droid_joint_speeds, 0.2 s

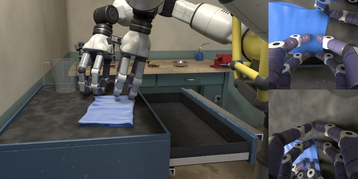R joints 116 24 -113 93 122 -54 151, 741 -1 991, 10 42 -90, -2 -91 -42, 8, tips 29 -16 234, 29 17 235, -29 16 234, -29 -17 234. L joints 123 14 -108 109 -76 76 15, 596 20 998, 24 7 -97, 27 -96 -1, 13, tips 29 19 234, 29 -19 234, -29 -20 235, -29 20 234. Torso joints 565. Camera 404 945 1242, 16 -96 -24, -99 -16 0

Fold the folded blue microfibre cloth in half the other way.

[0.00, 0.00, 0.00, 0.00, 0.00, 0.00, 0.00, 0.96, 0.000, 0.000, 0.000, 0.000, 0.000, 0.000, 0.000, 0.006, 0.000, 0.000, 0.000, 0.000, 0.00, -0.01, 0.01, 0.03, 0.00, 0.00, 0.03, 0.93, 0.000, 0.000, 0.000, 0.000, 0.000, 0.000, 0.000, 0.000, 0.000, 0.000, 0.000, 0.000, 0.000]
